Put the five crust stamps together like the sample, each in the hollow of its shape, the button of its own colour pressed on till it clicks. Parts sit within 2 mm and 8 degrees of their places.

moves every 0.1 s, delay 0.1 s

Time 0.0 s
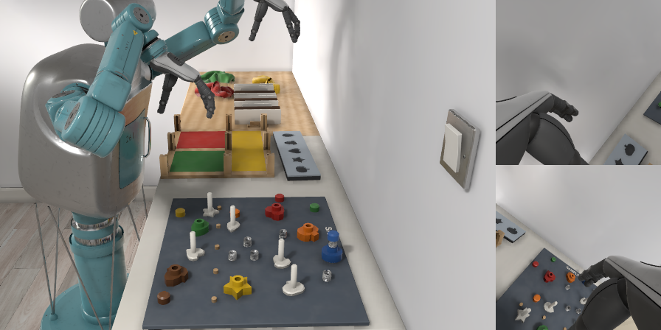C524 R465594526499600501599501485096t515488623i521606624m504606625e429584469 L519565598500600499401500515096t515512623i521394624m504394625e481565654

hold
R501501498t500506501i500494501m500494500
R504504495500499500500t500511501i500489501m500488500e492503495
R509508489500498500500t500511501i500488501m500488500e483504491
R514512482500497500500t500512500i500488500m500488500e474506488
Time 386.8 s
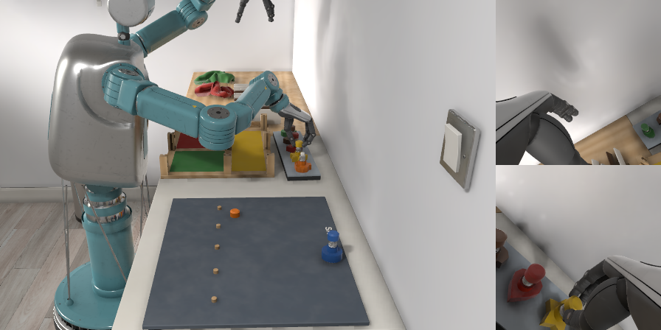C524 R541648613503600501600497505016t515532624i522563626m504562625e482612547 L507565688501600499403500475096t515512623i521394624m504394625e450564725

R500504500t501513496i499492497m500496499
R501502500t501511497i499493498m500497499
R501501500t501508498i499494498m500498499
R500500500t501508498i499495499
hold
R500499500
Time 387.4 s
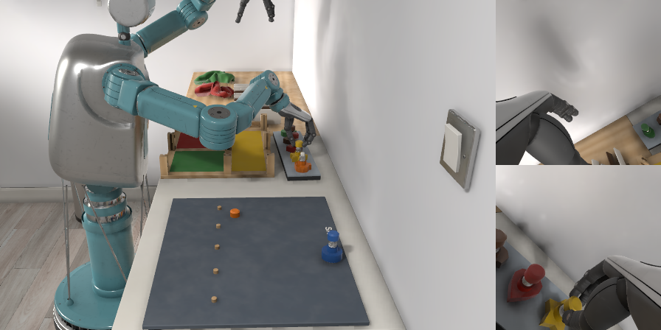C524 R541648613502600501600498505017t515531624i521564626m504563625e482612547 L508565688500600499403500475096t515512623i521394624m504394625e450564725

R500498500i500494498
R500497500
R499497500500501500500
R500498500500502500500i499493498
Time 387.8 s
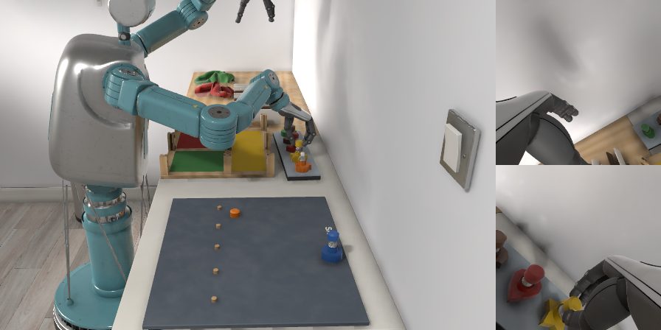C524 R541647613502600501600498505018t515531624i521564625m504563625e482611547 L508565688500600499403500475096t515512623i521394624m504394625e450564725

R500499500500503499500t501510497
R500499501500504499500
R500500501500504500500
R500500500500503500500i500492498
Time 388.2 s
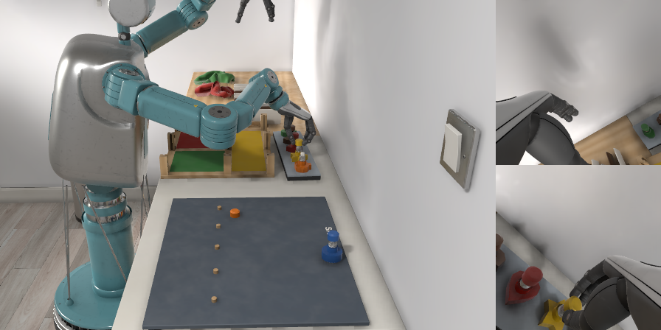C524 R541647613503600501600497500017t515531624i521564625m504563625e483611548 L508565688500600499403500475096t515512623i521394624m504394625e450564725

R500500499500502500500t500510497
hold
R500500500500501500500
hold
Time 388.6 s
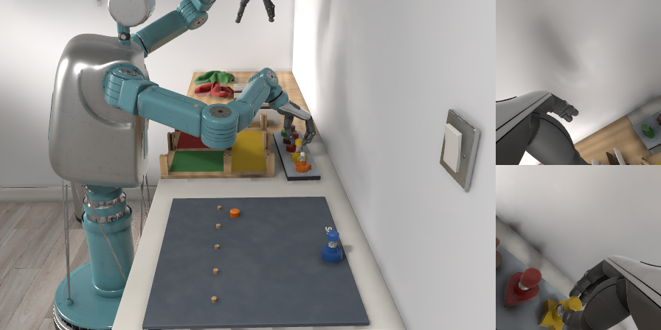C524 R541647613503600501600497498017t515531624i521564625m504563625e483612548 L508565688500600499403500475096t515512623i521394624m504394625e450564725

hold
hold
R500500500500498500500
R500501500500497500500
R500501499500496501500
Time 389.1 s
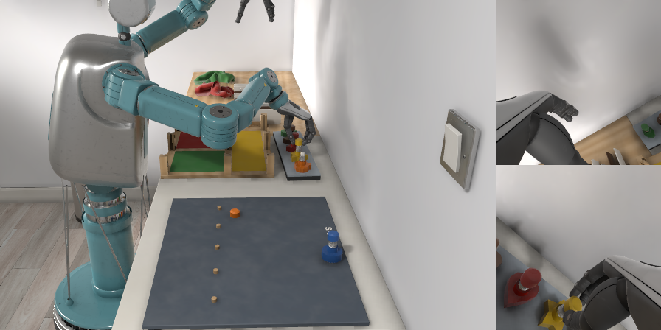C524 R541647613503600501600497499017t515531624i521564625m504563625e483612548 L508565688500600499403500475096t515512623i521394624m504394625e450564725

R500501500500496501500
R500500500500497500500e499496497
R500500500500497500500
hold
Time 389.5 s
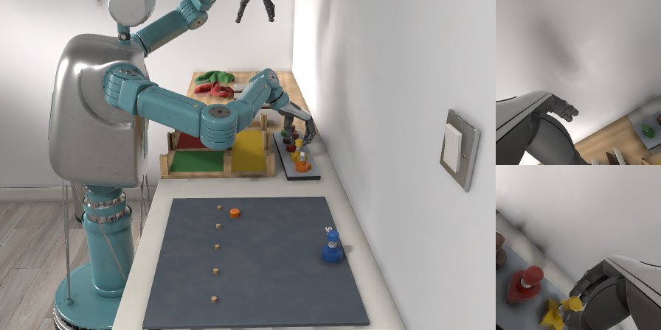C524 R541647613502600501600498504017t515531624i521564625m504563625e482611547 L508565688500600499403500475096t515512623i521394624m504394625e450564725

hold
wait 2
R500500500
R501501500t502510497
hold
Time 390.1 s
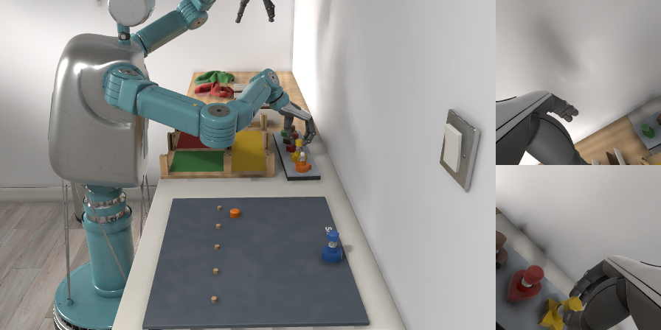C524 R541647613502600501600498505017t515531624i521564625m504563625e482611547 L508565688500600499403500475096t515512623i521394624m504394625e450564725

R500501500
R499501500
R499501500
R499501501
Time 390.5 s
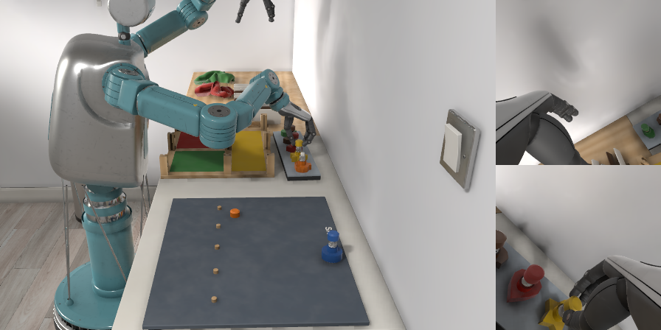C524 R541648613502600501600498505017t515531624i521564625m504563625e482611547 L508565688500600499403500475096t515512623i521394624m504394625e450564725

R500502500
R500502500
hold
R500501500
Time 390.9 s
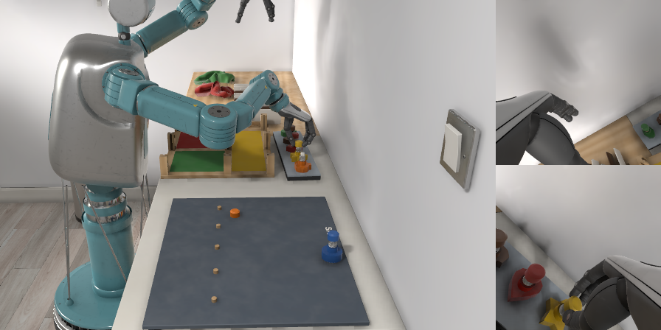C524 R541648613502600501600498505017t515531624i521564625m504563625e482611547 L508565688500600499403500475096t515512623i521394624m504394625e450564725

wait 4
Rt501505499i500496499m500498500
Rt499500500i500499500m500499500
Rt500499500i500501500m500501500
Rt500499500i500502500m500502500
Rt500498500i500503500m500503500
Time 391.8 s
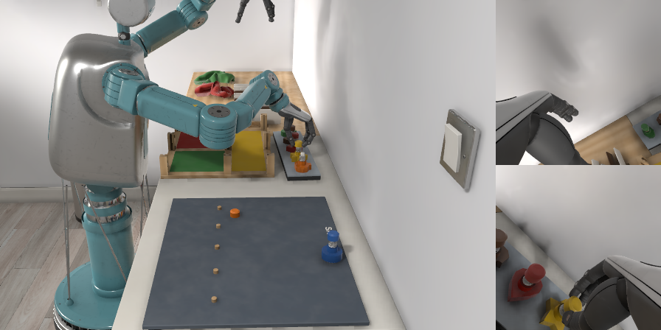C524 R541648613502600501600498505020t515529624i521565626m504564625e482611547 L508565688500600499403500475096t515512623i521394624m504394625e450564725

Rt500498500i500503500m500504500
Rt500491500i500508500m500509500
Rt500491500i500508500m500509500
Rt500492500
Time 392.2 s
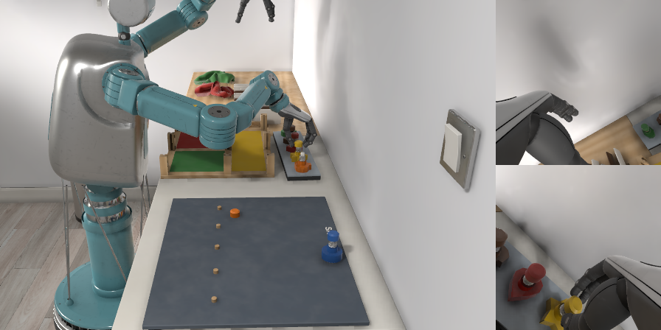C524 R541649613502600501600498505035t515523624i522572626m504572625e482611547 L508565688500600499403500475096t515512623i521394624m504394625e450564725

hold
hold
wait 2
R500498500
R500494500
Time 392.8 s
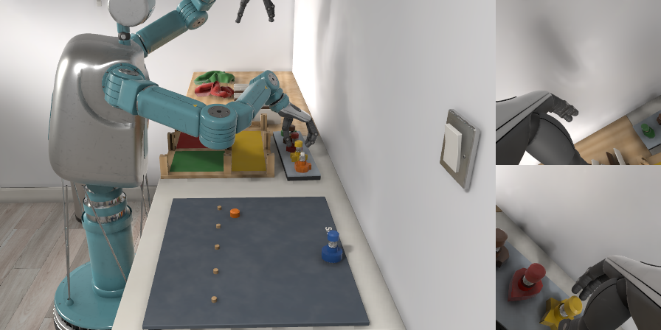C524 R541648613502600501600498505041t515519624i522575626m504575625e482611547 L508565688500600499403500475096t515512623i521394624m504394625e450564725

R500490501
R500487501
R500486500
R500487499
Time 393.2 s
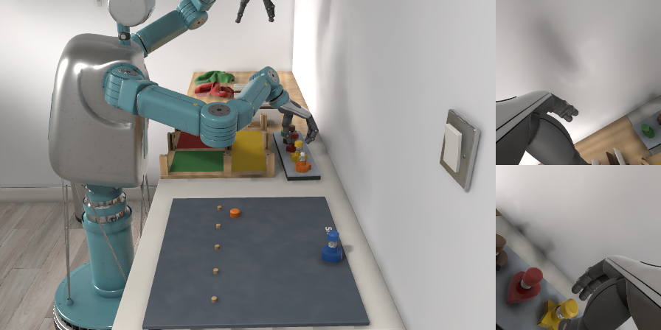C524 R541644613502600501600498505041t515519624i522575626m504575625e483609547 L508565688500600499403500475096t515512623i521394624m504394625e450564725

R500492499
R501496499
R501498500
hold
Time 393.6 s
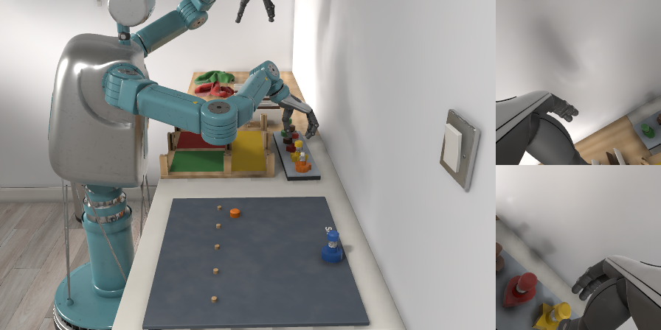C524 R541641613502600501600498505041t515519624i522575626m504575625e483608547 L508565688500600499403500475096t515512623i521394624m504394625e450564725

hold
hold
R499500497
R497499494
R494496489500499500500
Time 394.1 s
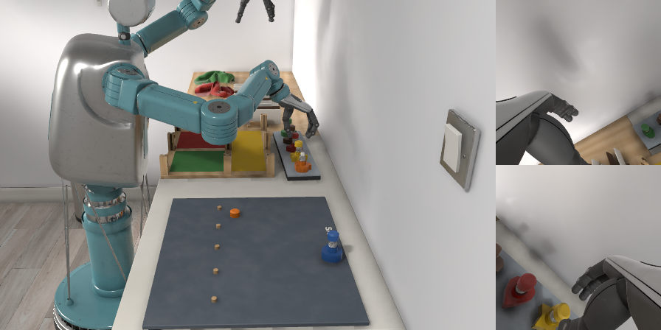C524 R541641612502600501600498505041t515519624i522575626m504575625e482608546 L508565688500600499403500475096t515512623i521394624m504394625e450564725

R492494483
R487495476500499501500
R481497469500498501500
R476499462500497500500
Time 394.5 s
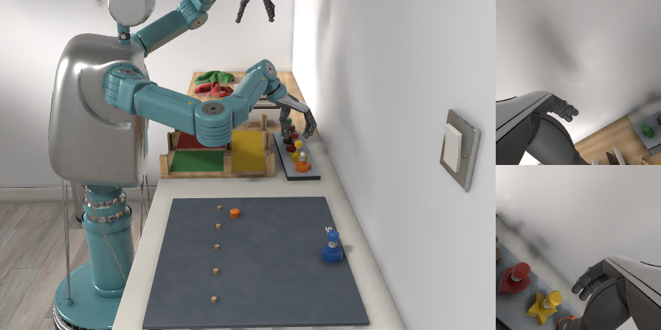C524 R536639604502600501600498507041t515519624i522575626m504575625e477607537 L508565688500600499403500475096t515512623i521394624m504394625e450564725

R474500457500497500500
R474500454500497500500
R475500453500497501500
R475500454500497501500
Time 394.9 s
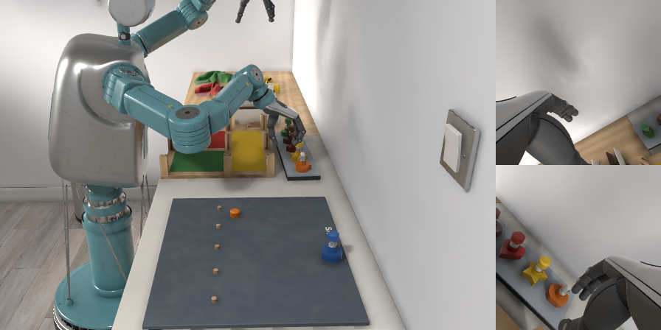C524 R526639586503600501599497511041t515519624i522575626m504575625e459603520 L508565688500600499403500475096t515512623i521394624m504394625e450564725

R475499455500497501500
R475499455500497500500
R475500454500497500500
R476500455500497500500e445480487
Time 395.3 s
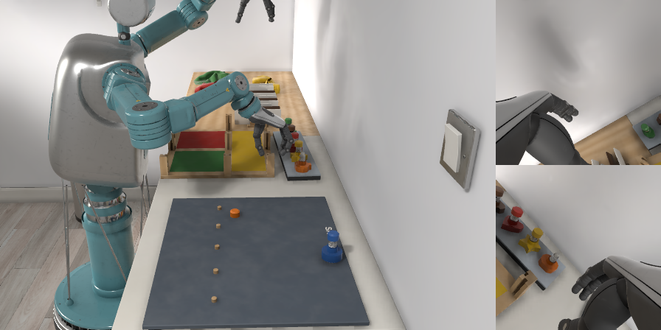C524 R515639568503600501599497516041t515519624i522575626m504575625e436593509 L508565688500600499403500475096t515512623i521394624m504394625e450564725

R478500457
R479499460500498500500
R478500462500497501500
R478499464
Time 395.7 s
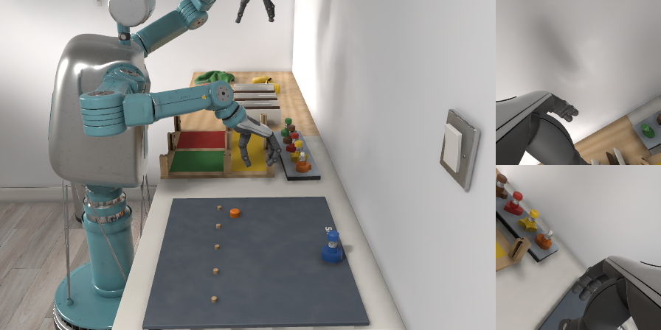C524 R506638550503600501598497519041t515519624i522575626m504575625e416587507 L508565688500600499403500475096t515512623i521394624m504394625e450564725

R480501467500498501500
R483505471
R486511474500499500500
R489514478
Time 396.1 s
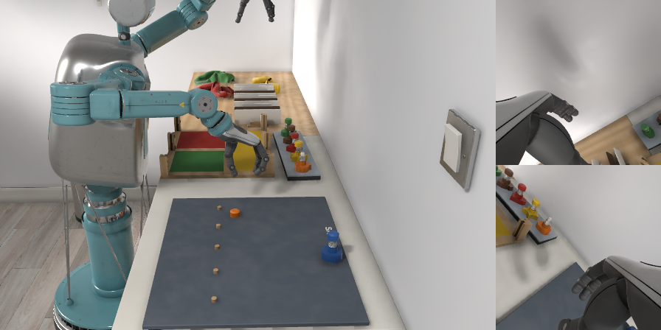C524 R498640537502600501598498522041t515519624i522575626m504575625e404583509 L508565688500600499403500475096t515512623i521394624m504394625e450564725

R491516481
R492516484e491505501
R493516486
R494517491500499500500
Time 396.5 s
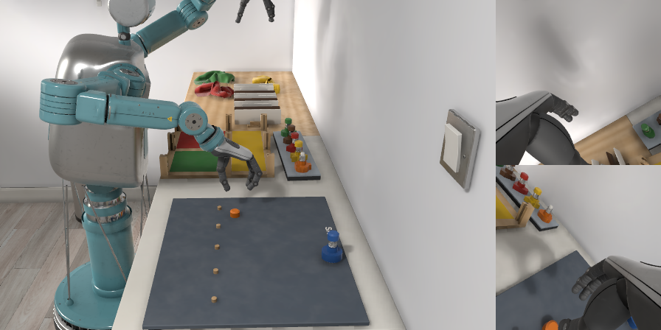C524 R494646529502600502597497522041t515519624i522575626m504575625e400585509 L508565688500600499403500475096t515512623i521394624m504394625e450564725

R496517495
R499516497
R500514499
R500511500
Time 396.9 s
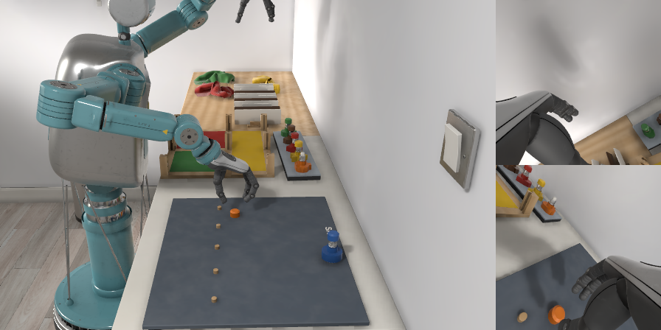C524 R493653527502600502597497523041t515519624i522575626m504575625e400585509 L508565688500600499403500475096t515512623i521394624m504394625e450564725

R499508501
R500505501
R500503501
R500502500
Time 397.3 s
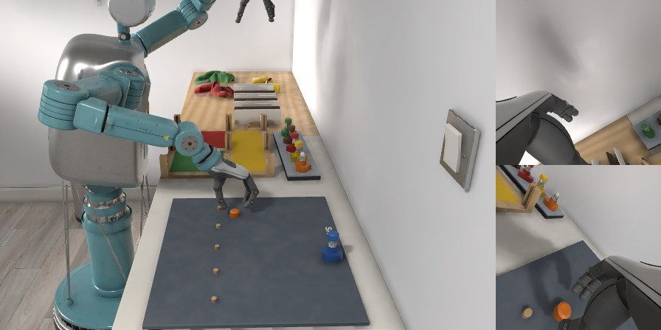C524 R493656527502600502597497523041t515519624i522575626m504575625e401585509 L508565688500600499403500475096t515512623i521394624m504394625e450564725

hold
hold
hold
R499501500
R499503500
